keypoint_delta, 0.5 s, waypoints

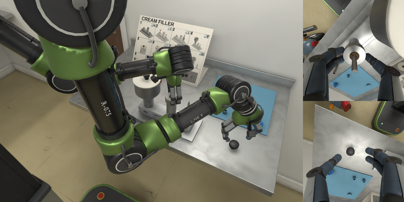R 282 631 432, 0 100 0, -100 0 6, 58, tips 0 -38 146, 12 37 146, -12 37 146. L 59 592 604, 0 100 0, -19 0 98, 46, tips 0 35 145, 12 -29 146, -12 -27 146. Base. Camera 754, -3 71 70, 100 4 0

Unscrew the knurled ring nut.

R499500500505499500496499500t500500500i500500500m500500500 L500499499564501483431501517t500502500i500496500m500496500 B500500500
